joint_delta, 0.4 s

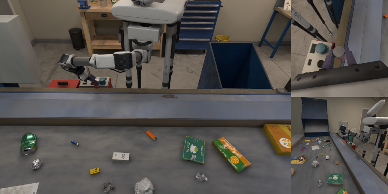R joints -5 114 98 109 42 104 -46, 466 -245 1051, -37 51 -78, 80 60 0, 32. Torso joints 679. Base. Camera 1294 300 1756, -72 -19 -67, -26 96 1

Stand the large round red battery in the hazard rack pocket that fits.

R640450552398406498400468 B500500500
